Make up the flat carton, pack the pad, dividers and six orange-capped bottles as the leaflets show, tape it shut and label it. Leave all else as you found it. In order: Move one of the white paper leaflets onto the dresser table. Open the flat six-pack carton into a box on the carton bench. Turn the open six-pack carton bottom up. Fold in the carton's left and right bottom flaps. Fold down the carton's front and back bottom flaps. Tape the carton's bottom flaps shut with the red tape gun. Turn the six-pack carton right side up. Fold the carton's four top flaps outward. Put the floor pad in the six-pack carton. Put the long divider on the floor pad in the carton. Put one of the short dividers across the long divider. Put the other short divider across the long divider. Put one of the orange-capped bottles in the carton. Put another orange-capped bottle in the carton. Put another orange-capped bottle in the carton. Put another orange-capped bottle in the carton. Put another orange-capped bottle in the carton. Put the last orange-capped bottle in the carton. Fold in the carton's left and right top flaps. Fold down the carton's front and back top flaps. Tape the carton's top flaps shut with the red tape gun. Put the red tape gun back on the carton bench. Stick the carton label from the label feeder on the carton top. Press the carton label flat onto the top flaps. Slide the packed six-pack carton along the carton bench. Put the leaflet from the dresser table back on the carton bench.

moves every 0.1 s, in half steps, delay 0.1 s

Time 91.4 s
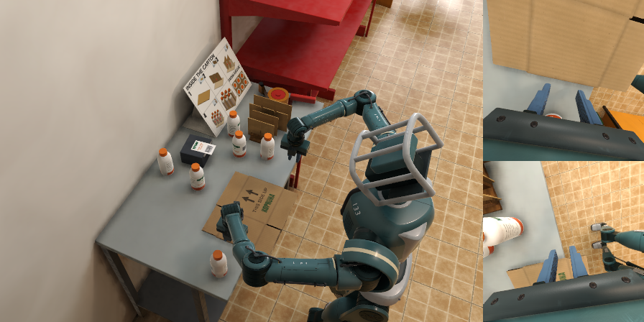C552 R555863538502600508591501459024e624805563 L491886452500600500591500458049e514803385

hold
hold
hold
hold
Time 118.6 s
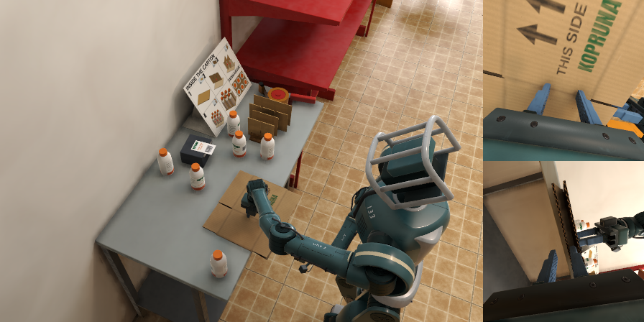C552 R533902465412501548499400500025e622873495 L509893484499600500591501458050e528812417

R494504507505500507500 L497512499
R494504511507500510500
R492504512505500511500
R490504513505502511500 L497514499
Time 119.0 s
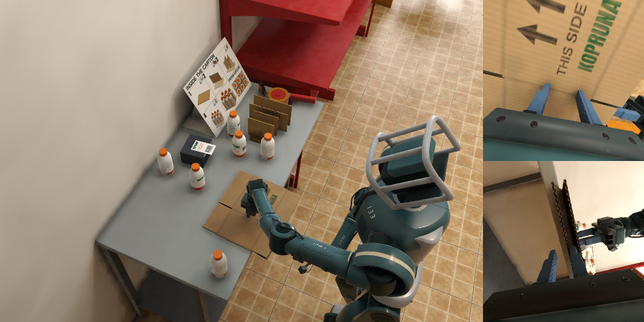C552 R533902466412492547507400496025e620872494 L509893484499600500591501458050e528812417

R490502513506502508500
hold
R496504506500500500500
hold
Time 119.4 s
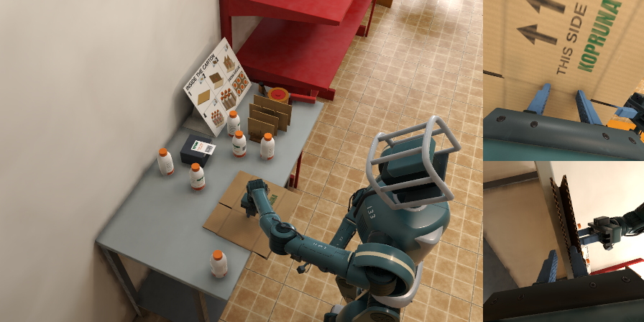C552 R532902467413487547512401494025e619872493 L509893484499600500591500458050e528812418

hold
R498504512501500502500
R499504518502500506500
R500504522504502505500
R502504521504502505500
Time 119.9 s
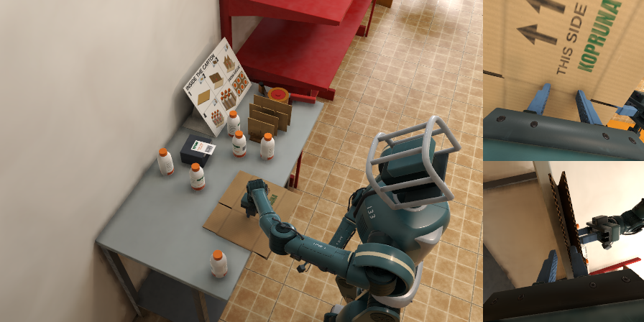C552 R532902469413483547515402492025e619872493 L509893484499600500591500459050e528812418

R502504521502502506500
R502504521502502506500
R502502519502502506500
R502504519502502506500
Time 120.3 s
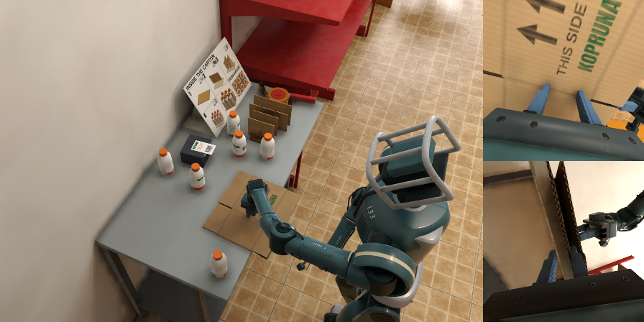C552 R532902472414477547520403489025e618872494 L509893485499600500591500459050e528812418

R502504519504500505500
R502504521504500505500
R502504521502502506500
R502504519502502506500
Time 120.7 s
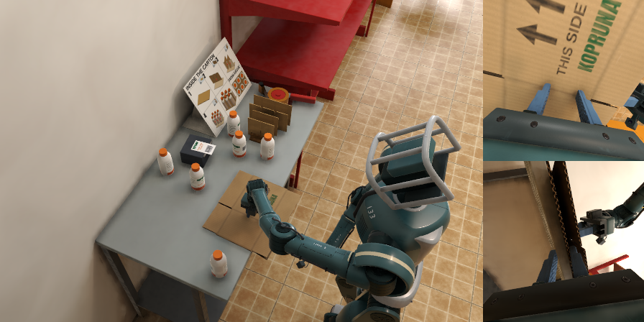C552 R533902475416472546525404486025e618871495 L509893485499600500591501459050e528812418

R496502517502500504500
R492500517501500502500
R490498517
R489500515
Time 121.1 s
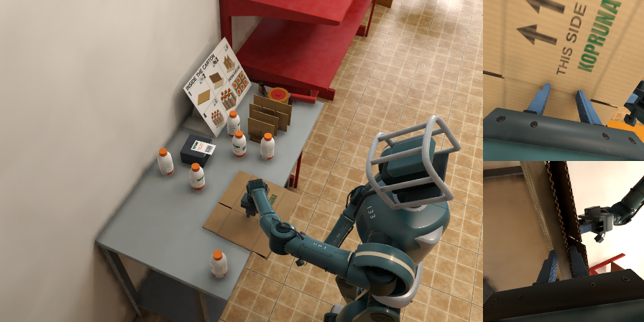C552 R532901477416469545527405485025e617871496 L509893485499600500591501459049e528812418

R488500518500502500500
R485498521
R485498521501502502500
R489500515
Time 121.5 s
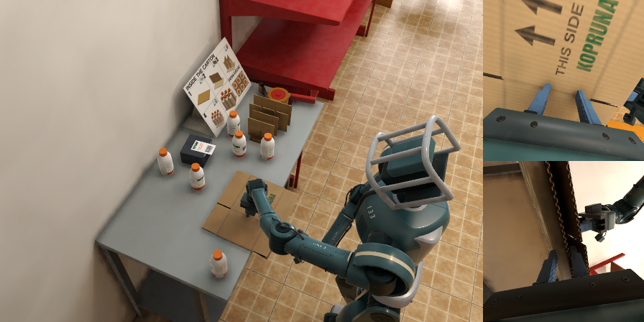C552 R530901480417468546528405485025e616871497 L508893485499600500591501459049e528812418

R491500510
hold
hold
hold
R497500503500500500493
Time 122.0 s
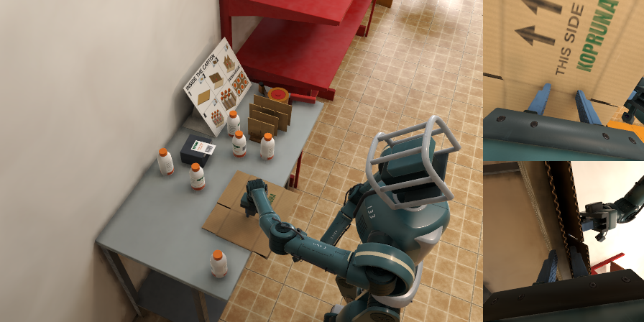C552 R529900481417468546528405485025e616870498 L508893485498600500591501459049e528812418

R497496503500500500486
R497494503
R497494503501500497495
R497496503
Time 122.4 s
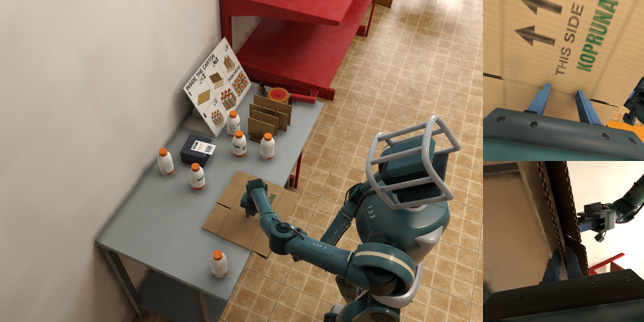C552 R529899481417468545528405485006e616870499 L508893485498600500591501459049e528812418

R497496503500500500494
R497496503
R497494503
hold
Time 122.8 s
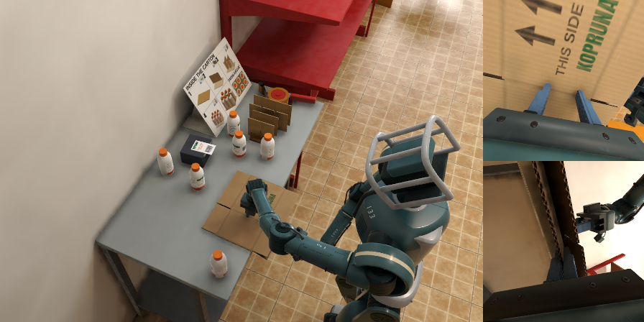C552 R530898481416469545527405485003e617870500 L508893485499600500591501459049e528812418

hold
hold
hold
hold
R497494503500502500500 L507502491498504501496
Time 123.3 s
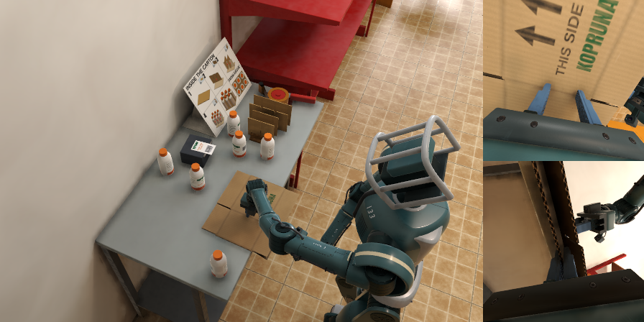C552 R530898481416470545527405486003e617870500 L508893485499600500591501459049e528812418

R497494503499502498500 L508492483497508499491
R497492503498502496500 L500490470
R501494502498500496500 L491494458500502500495
R500496500498500496500 L486498452
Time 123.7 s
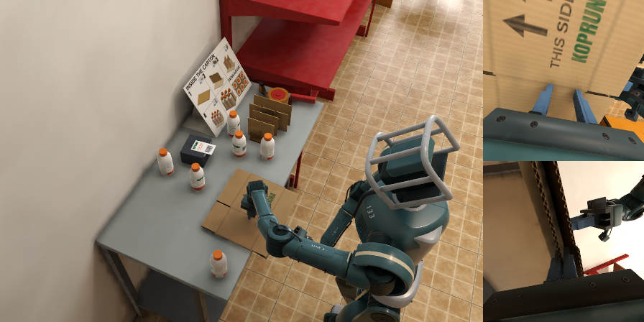C552 R529897482415474546523403487003e618870502 L508891479499600499590501456035e525809412

R502496499498500496500e497496508 L484500452500500500496
R501496497498500494500 L482500453
R502498499498500494500 L480500454499500498495
R500500500498500494500 L480498454
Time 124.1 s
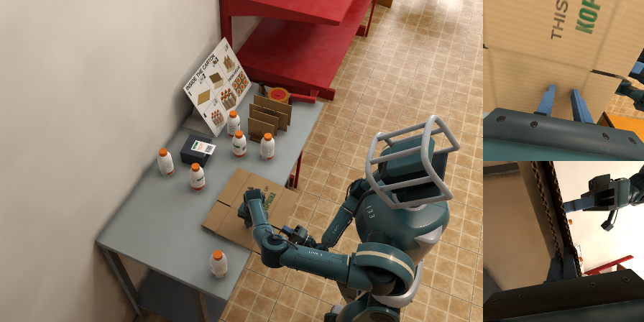C552 R529897481414478547519402489003e619870504 L505891469499600499590500455026e521808402

R500500500498500494500 L482496453500500500496
R500498500498500496500 L482498453
R500498500497500497500 L482498453500500500495
R500500500498500494500 L483500455
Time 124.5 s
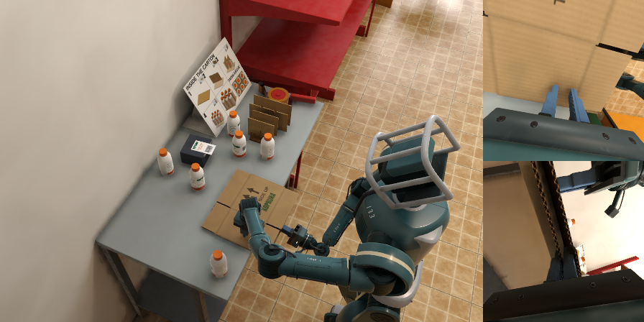C552 R529897481413483547515401491003e620870505 L501891459499600500589501455017e519806393

R500498500498500494500 L483500455
R500498500498500496500 L487504460
R502498499498500496500 L490506465
R501498497498500494500 L492510471
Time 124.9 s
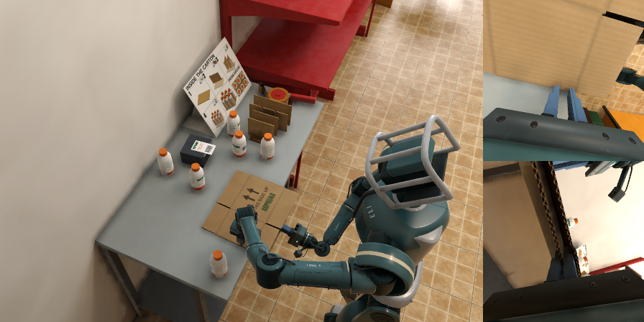C552 R530896481413487547511401493003e620869506 L498891451499600499589501455017e518806386

R500498500498500494500 L491510473
R500498500498500496500 L496506484
L498502494
R500500500
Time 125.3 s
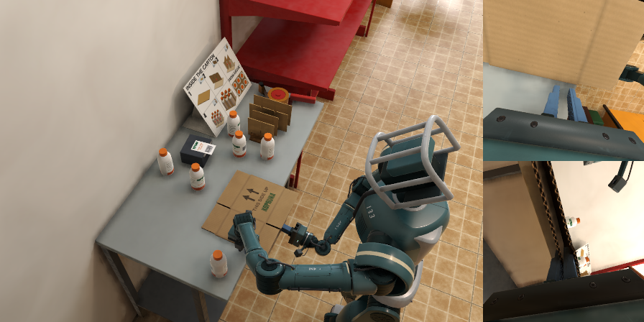C552 R530896481413490548508400495003e621869507 L497893447499600499589500455017e517806383

L500500500
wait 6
R500498500498500501500
R502496499494500502500
R500496500491500504500
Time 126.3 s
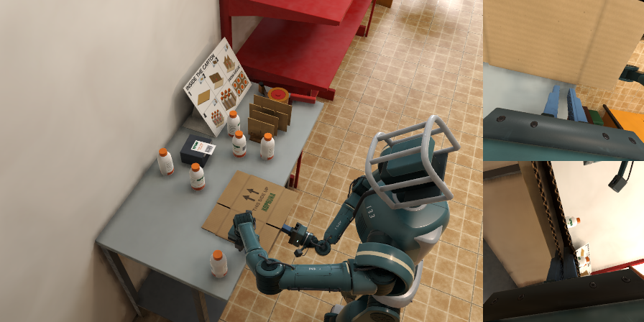C552 R530896481413491548508400496003e621869507 L497892447499600499590500455017e517806383

R500496500492500506500
R500496500492500506500
R502496499491500504500
R502496499491500504500
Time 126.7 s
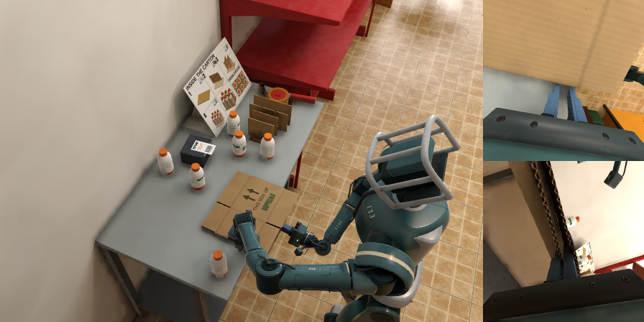C552 R530895481413491548512401502003e622870507 L497892447499600499590500455017e517806383

R500498500491500504500
R500498500492500506500
R500496500490500507500
R500496500489500505500
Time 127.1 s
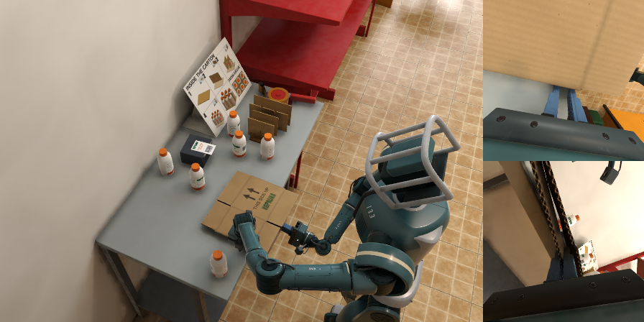C552 R530894481413491549515401508003e622870507 L497892447499600499590500455017e517806383

R500496500491500504500
hold
R500500500496500502500
hold
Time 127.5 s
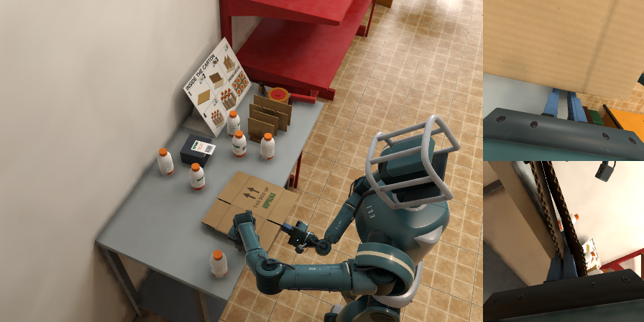C552 R530894481413492549516402512003e622870507 L497893447499600499589500455017e517806383

hold
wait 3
R500500500496500502500 L495488509
R501498502495500504500 L492476517500498500500
R501498502492500506500 L494474516
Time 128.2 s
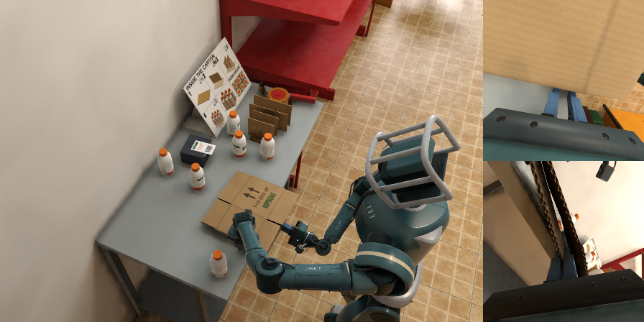C552 R530894481413491549517402513003e622870507 L496890449499600499590500456017e517805384

R501498502489500505500 L499482507
R501498502487500505500 L502482504
R501496502485500506500 L502478504
R501496502486500508500 L502476506
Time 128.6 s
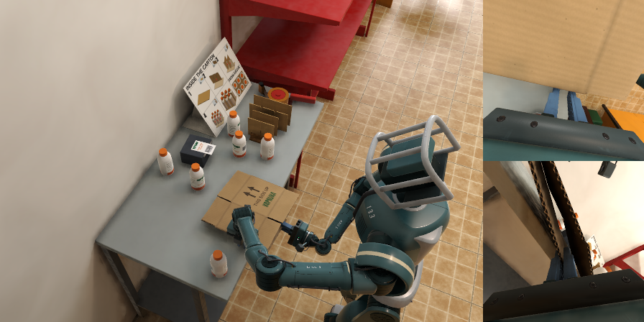C552 R530893481414492550521404520003e623870507 L496886450499600499590501456017e517803384

R501496502483500507500 L505476507
R501496502483500507500 L505476507
R501496502483500507500 L503478507
L502488506
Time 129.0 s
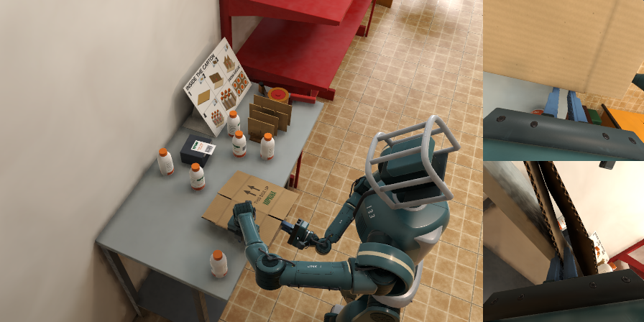C552 R530892481414492550525407529004e623870507 L497881451499600499590501456017e517800384

R501500502
L500500500
R501502502496500502500
hold
hold
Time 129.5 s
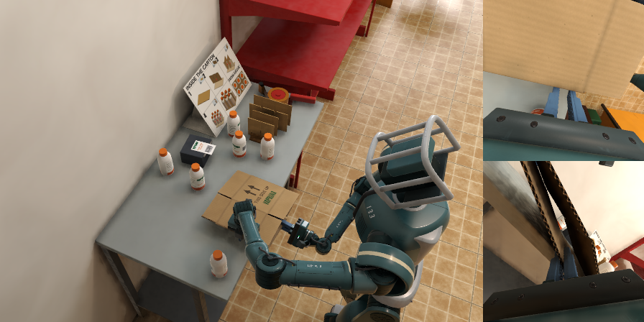C552 R530892482414492550525408530004e623870507 L497880452499600499590500456017e517800384

R500500500
hold
L502502499
L508506494
L514512487
L517514484
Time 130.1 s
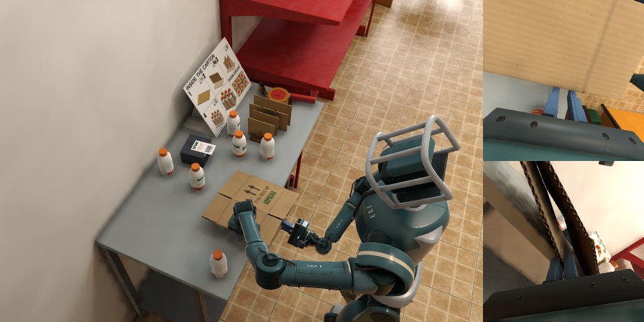C552 R530892482414492550525408530004e623870507 L498881451499600499590500456017e517800383

L520514485e499496487
L518514486
L518514486
L519510488
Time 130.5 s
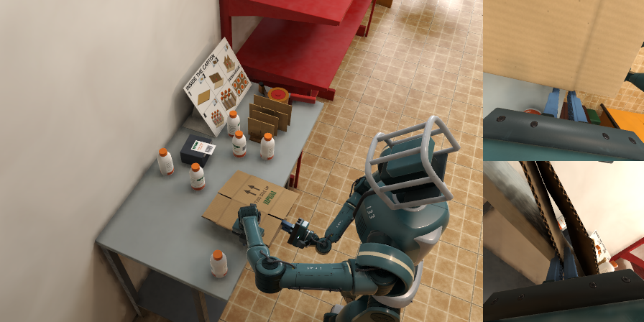C552 R530892482414492550525408530004e623870508 L501884448499600499590500456017e517800381

L522506491
L523504492
L521504493
L521502493
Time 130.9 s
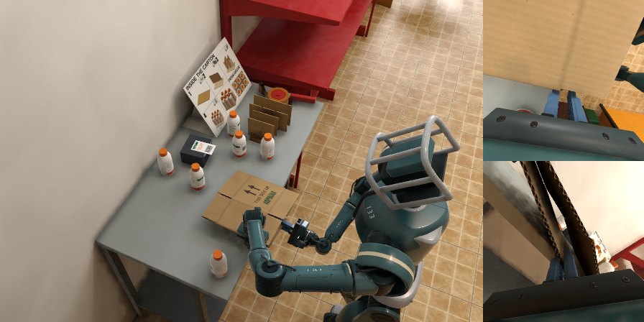C552 R530892482414492550525408530004e623870508 L507885446499600499590501456017e517800378

L520502496
L518502507
L514502518
L506500515
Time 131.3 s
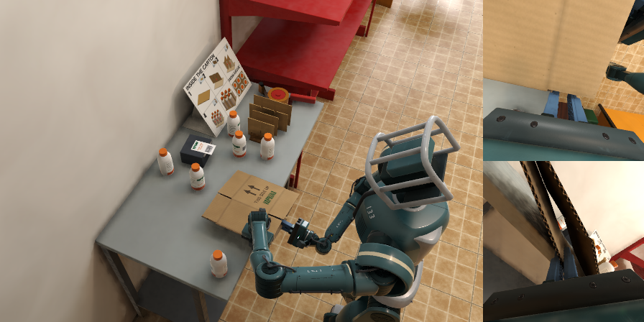C552 R530892482414492550525408530004e623870508 L511886446499600499590501456017e517800379

hold
L504500505
hold
hold
L503496507
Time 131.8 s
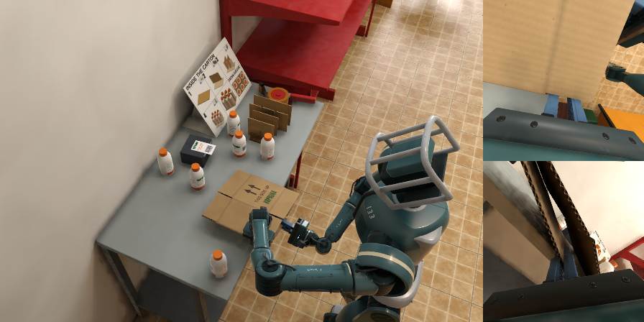C552 R530892482414492550526408530004e623870508 L511886447499600499590500456017e517800379

L504490509
R498500494494500502500 L507482510
R498498494493498503500 L507478512
R498498494491498504500 L507478512
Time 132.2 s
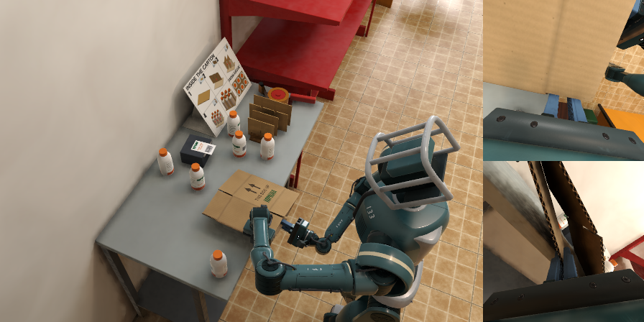C552 R530891482414492551527409531003e623870507 L511883448499600499590500456017e517799380

R498498494491498504500 L508480514
R498498496489498505500 L508480514
R498496496487498505500 L509478516
R498496496487496505500 L509476516
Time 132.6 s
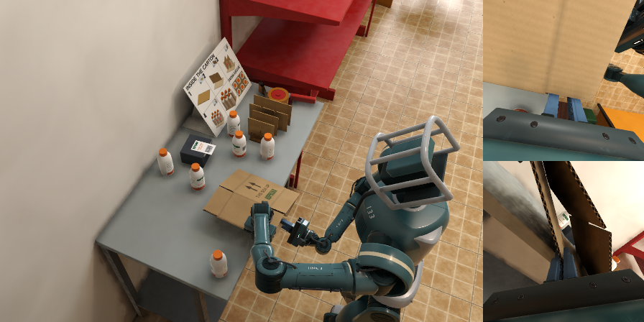C552 R530891482415493552531413538003e624871507 L512879450499600499590501456017e517797380

R498496496485496506500 L509478516
R498496496483498507500e499494503 L510476519
R500496496483498507500 L511474521
R501494497483498507500 L512472523
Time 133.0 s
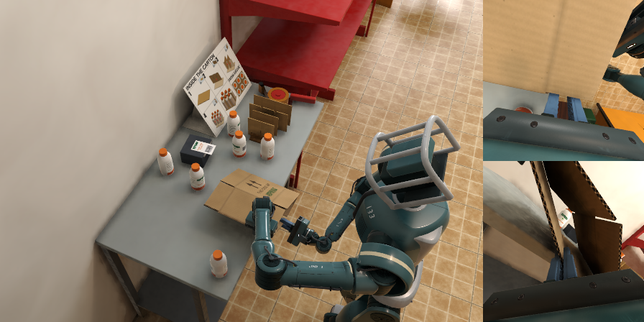C552 R530890483415494552535419547003e624870508 L513874452499600499590500456017e517794382

R501494497482496508500 L513474525
R501494497482496508500 L513474525
R498494496484498509500 L512476523
R498496496 L508486518
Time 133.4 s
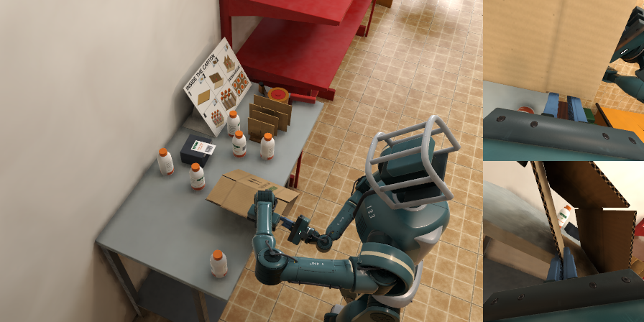C552 R531889484415496553539428557003e625870508 L515868456499600499590500456017e517792385

R498498494496498502500
hold
L504500505
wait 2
R499496494493496503500 L507492512
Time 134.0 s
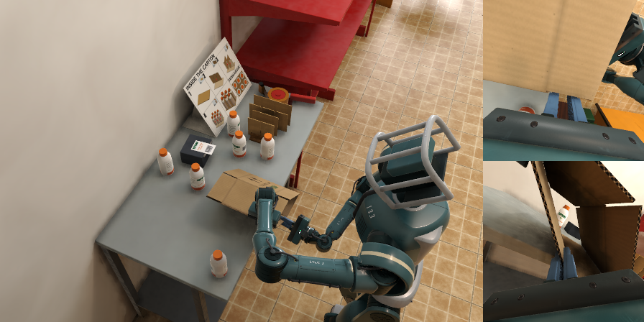C552 R531888484415496553540429558003e625870508 L516868457499600499590500456017e517792385

R501494497486496508500 L511482521
R501494497482496510500 L515478531
R502494499481498510500 L514478533
R502494499479498511500 L516478537
